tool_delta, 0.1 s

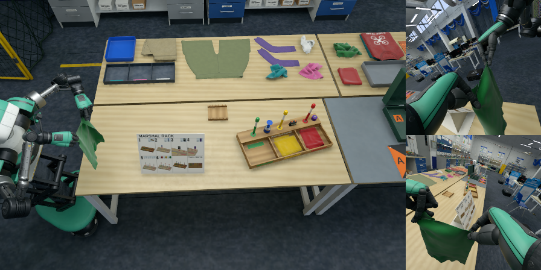R -668 1262 776, 15 91 38, 99 -16 -1, 0, tips 14 41 126, 16 54 126, 6 45 63, -10 43 56, -22 42 51. L -664 1286 920, -2 91 -42, -58 34 74, 0, tips 8 -63 116, 22 -24 111, 6 -52 69, -10 -43 56, -22 -42 51. Base. Camera 1725, 0 84 53, 100 0 0

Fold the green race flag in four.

R500500500500500500500t502515495i503486495m500499500r500500500l500500500 L500500500499500500500t509484491i501506496m500504499r499500501l501501501 B500500500
